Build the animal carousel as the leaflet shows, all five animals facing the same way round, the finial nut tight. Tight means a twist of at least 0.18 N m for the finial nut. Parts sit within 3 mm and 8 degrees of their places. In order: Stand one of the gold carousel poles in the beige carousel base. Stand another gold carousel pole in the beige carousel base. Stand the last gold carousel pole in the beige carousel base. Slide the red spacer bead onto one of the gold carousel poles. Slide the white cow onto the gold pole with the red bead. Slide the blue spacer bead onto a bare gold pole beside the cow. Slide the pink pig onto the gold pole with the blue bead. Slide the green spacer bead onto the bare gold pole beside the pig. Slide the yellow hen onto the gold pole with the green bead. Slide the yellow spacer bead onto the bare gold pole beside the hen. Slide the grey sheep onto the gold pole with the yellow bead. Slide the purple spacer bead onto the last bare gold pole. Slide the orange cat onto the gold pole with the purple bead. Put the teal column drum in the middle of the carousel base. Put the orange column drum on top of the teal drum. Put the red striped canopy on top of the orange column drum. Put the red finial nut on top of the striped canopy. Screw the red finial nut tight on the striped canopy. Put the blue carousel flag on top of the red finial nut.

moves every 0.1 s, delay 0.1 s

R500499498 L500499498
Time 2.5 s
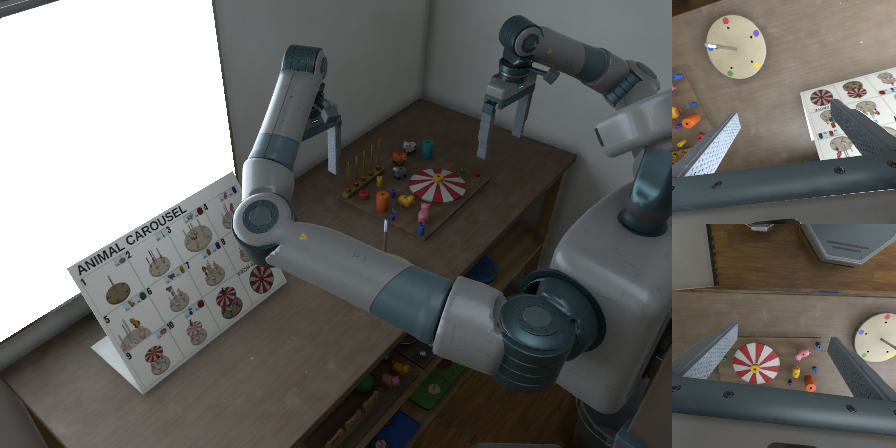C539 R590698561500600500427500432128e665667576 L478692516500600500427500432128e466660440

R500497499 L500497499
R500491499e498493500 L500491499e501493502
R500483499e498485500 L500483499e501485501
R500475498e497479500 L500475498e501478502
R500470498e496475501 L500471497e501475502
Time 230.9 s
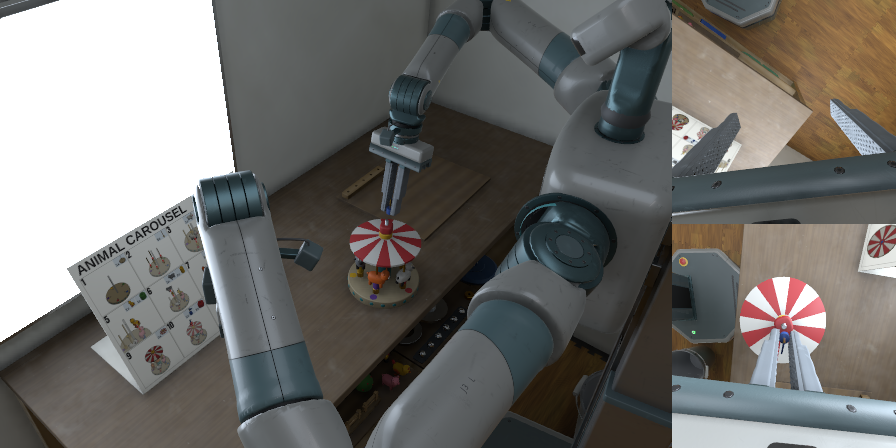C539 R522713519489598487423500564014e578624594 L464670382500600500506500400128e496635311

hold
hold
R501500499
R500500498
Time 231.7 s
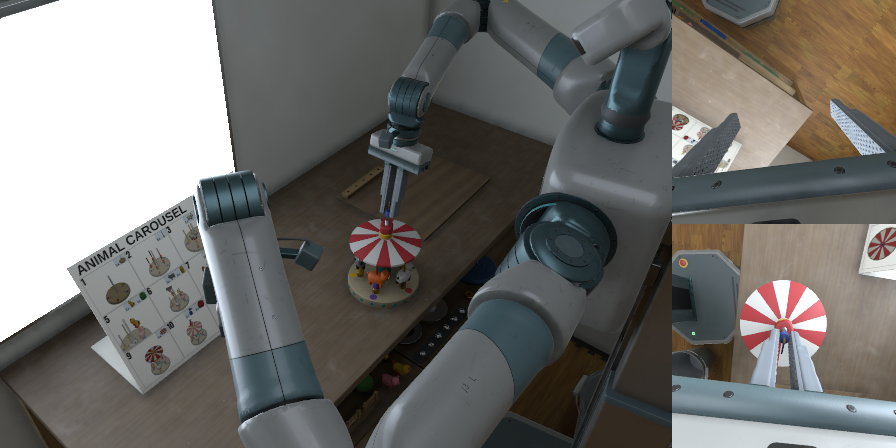C539 R522713517489598487424500565014e576624593 L464670382500600500506500400128e496635311

R500501497
R501503499
R501505500
R501506500500499500500
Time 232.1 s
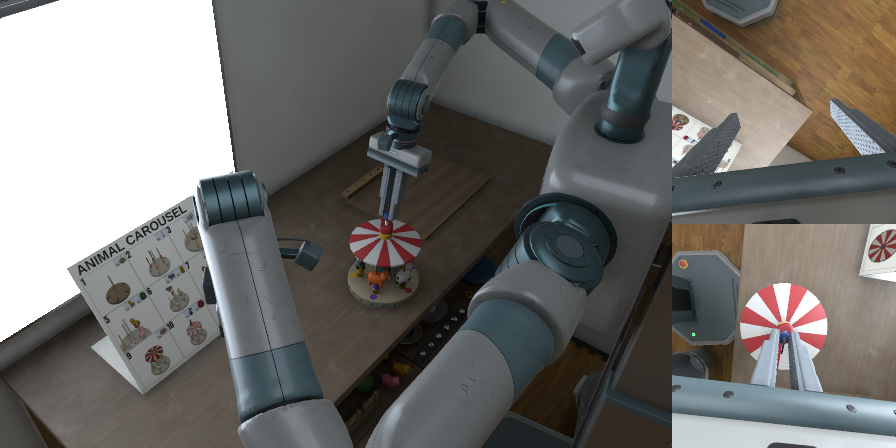C539 R521715516489598487424500565014e575625593 L464670382500600500506500400128e496635311

R501506500
R501506500
R501506500
R502506500
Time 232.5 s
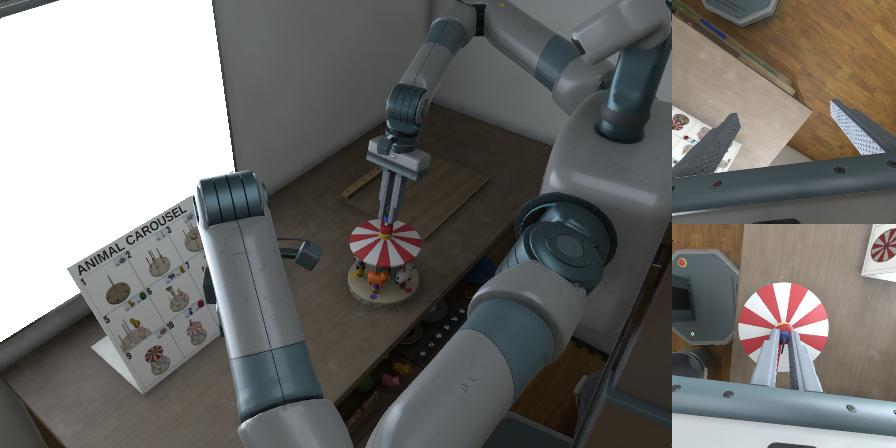C539 R521717516489598487423500564014e574627593 L464670382500600500506500400128e496635311

R502505500
hold
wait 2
R501499500500500500500
hold
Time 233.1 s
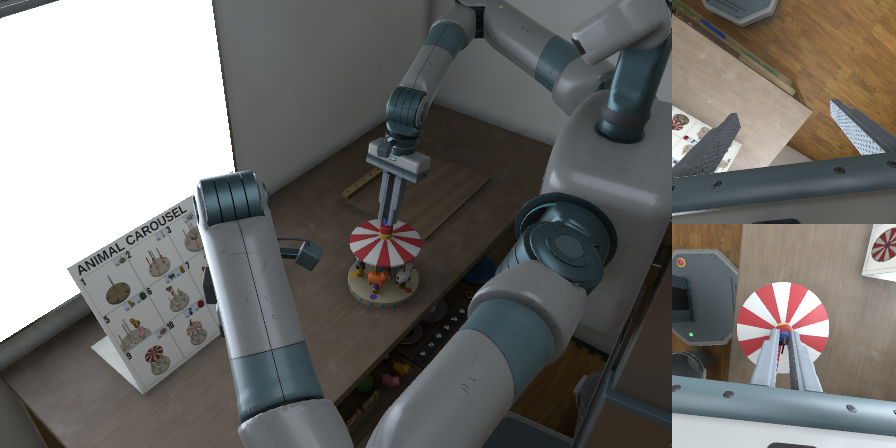C539 R521718516489598487423500564014e574627593 L464670382500600500506500400128e496635311

hold
hold
R501499500500500500514
R502499500500500500512
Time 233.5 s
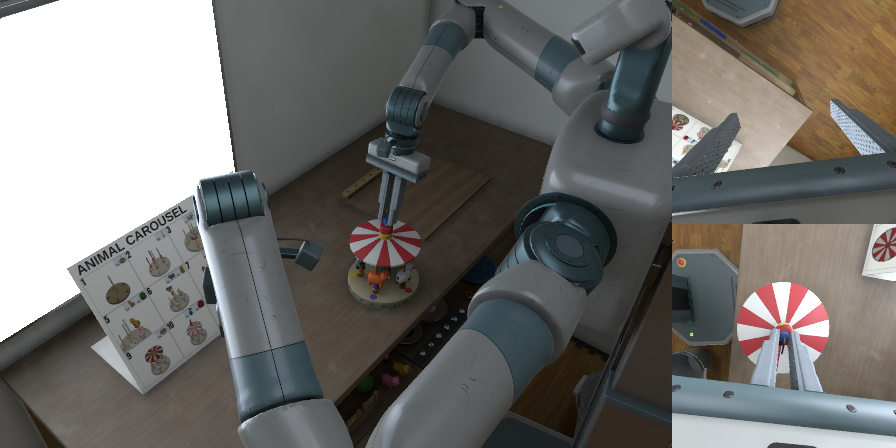C539 R521718516489598487423500564015e574627593 L464670382500600500506500400128e496635311

hold
hold
R501496501500500501503
R502489500500500500500
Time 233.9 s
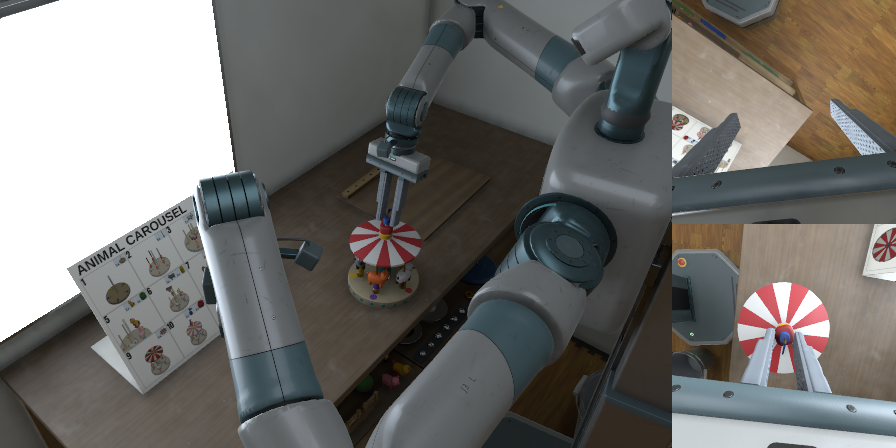C539 R521718516489598487423500564028e574627593 L464670382500600500506500400128e496635311

R503476499500500500506
R505460499
R511450498500500500508e514469501
R526450496e521467502
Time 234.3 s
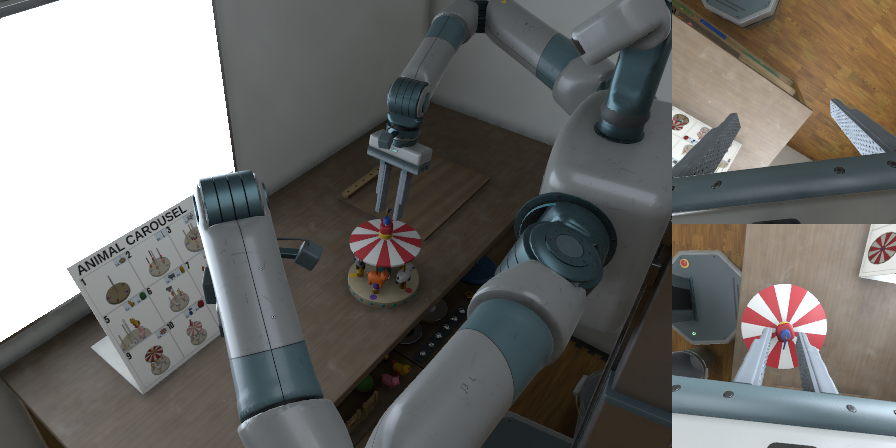C539 R522708516489598487423500564043e577620593 L464670382500600500506500400128e496635311

R539458494500500500505e525471503
R543469493e524478503
R538478494
R529486495
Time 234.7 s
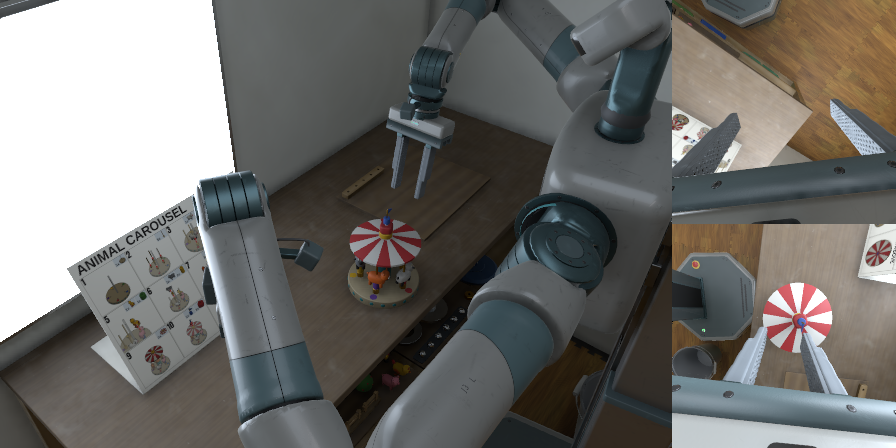C539 R534694514488598487423499564048e586611594 L464670382500600500506500400128e496635311

R520491497
hold
R506498499500500499505
hold
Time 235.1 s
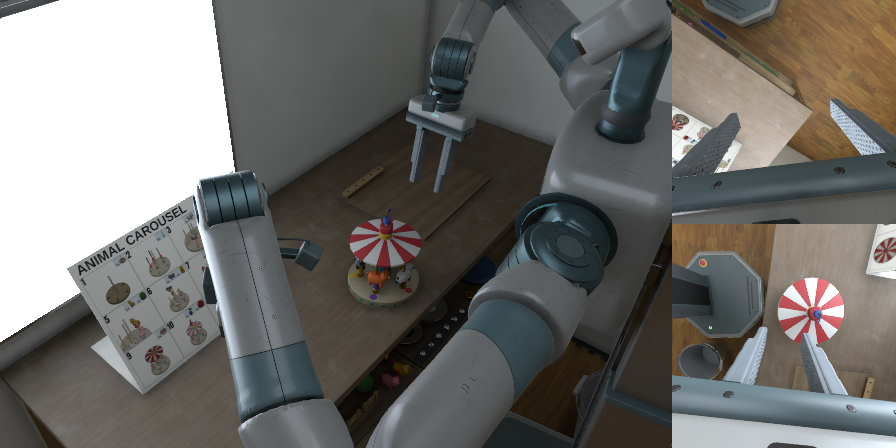C539 R540691512488598487423500564051e588609595 L464670382500600500506500400128e496635311

R502499500500500500497
hold
hold
hold
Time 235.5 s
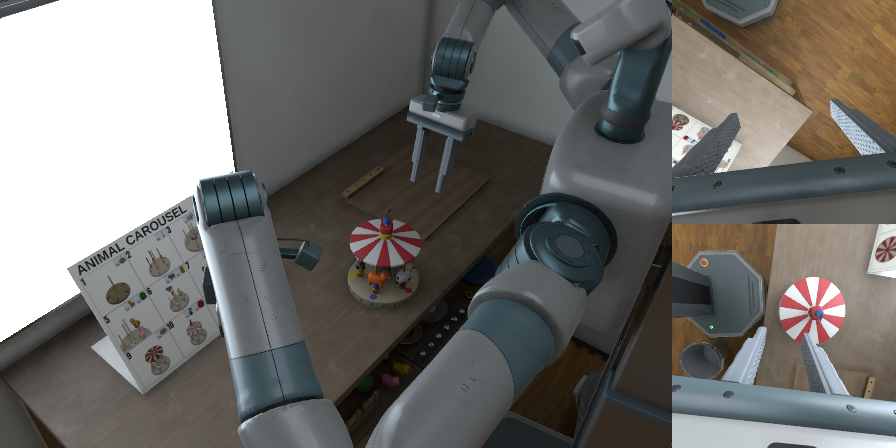C539 R541691512489598487423500564050e588609595 L464670382500600500506500400128e496635311

R501500500
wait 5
R502500501
hold
hold
R502499501
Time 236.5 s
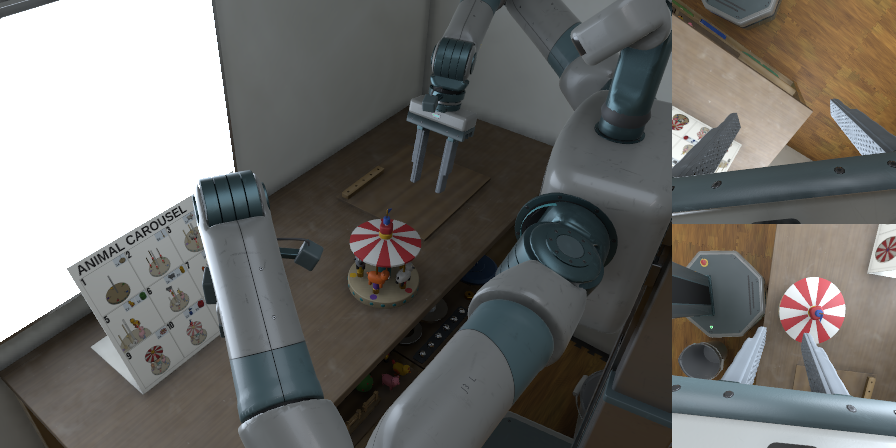C539 R540691512489598487423500564050e588609595 L464670382500600500506500400128e496635311

hold
hold
hold
hold
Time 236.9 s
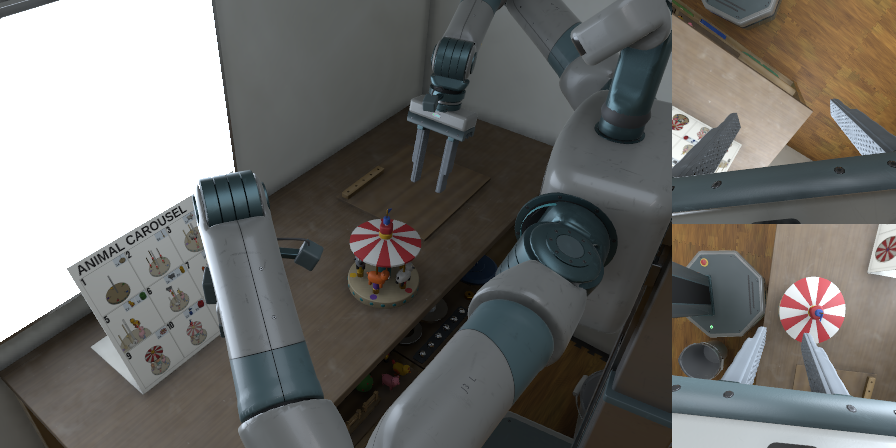C539 R541691513489598487423500564050e588609595 L464670382500600500506500400128e496635311

hold
hold
hold
hold
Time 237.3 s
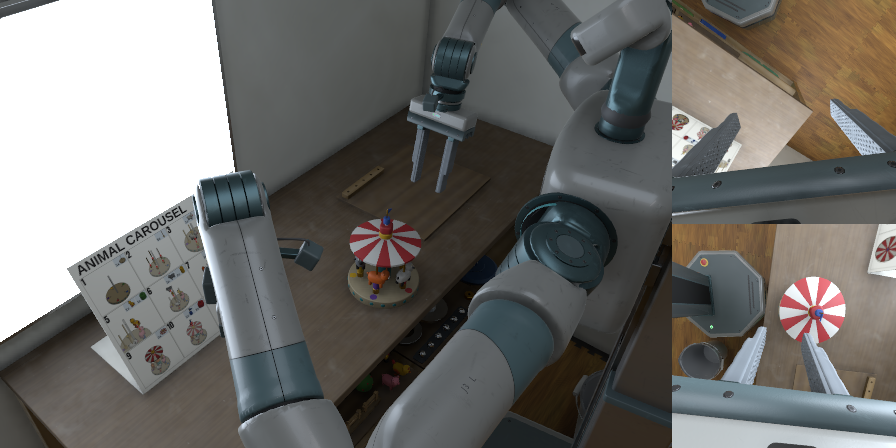C539 R541691513489598487423500564050e588609595 L464670382500600500506500400128e496635311

done
